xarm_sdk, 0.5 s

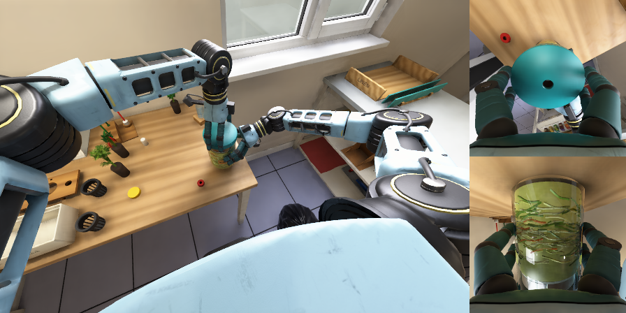R 460 -123 71, 4 92 -38, -100 5 1, 94, tips 19 -54 131, 19 56 132, -19 59 131, -19 -56 131. L 460 -112 165, 0 0 -100, 84 -55 0, 104, tips 19 60 131, 19 -60 132, -19 -61 131, -19 61 132. Base. Camera 119 -28 558, 51 -20 -84, -37 -93 0
right.set_servo_cartesian([460.3, -122.6, 71.3, 178.6, 67.7, -94.3])
right.set_gripper_position(715)
right.move_thumb(18.6, -54.1, 131.0)
right.move_index(18.6, 56.0, 131.8)
right.move_middle(-18.6, 58.5, 131.4)
right.move_ring(-18.6, -55.7, 131.5)
left.set_servo_cartesian([459.9, -111.8, 164.8, -179.9, 0.0, 56.8])
left.set_gripper_position(794)
left.move_thumb(19.1, 60.3, 131.3)
left.move_index(18.6, -60.2, 131.8)
left.move_middle(-18.6, -60.8, 131.3)
left.move_ring(-18.6, 60.8, 131.9)
base.move(0.0, 0.0, 0.0)

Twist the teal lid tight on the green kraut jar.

right.set_servo_cartesian([460.3, -122.6, 71.4, 178.2, 67.8, -94.7])
right.set_gripper_position(602)
right.move_thumb(18.6, -26.3, 131.1)
right.move_index(18.6, 13.0, 130.5)
right.move_middle(-18.6, 14.9, 130.9)
right.move_ring(-18.6, -13.7, 130.0)
left.set_servo_cartesian([458.9, -112.0, 163.6, -179.9, 0.0, 56.7])
left.set_gripper_position(648)
left.move_thumb(18.9, 30.8, 133.7)
left.move_index(18.6, -16.5, 132.8)
left.move_middle(-18.6, -15.9, 132.0)
left.move_ring(-18.6, 16.5, 133.4)
base.move(0.0, -0.1, 0.0)
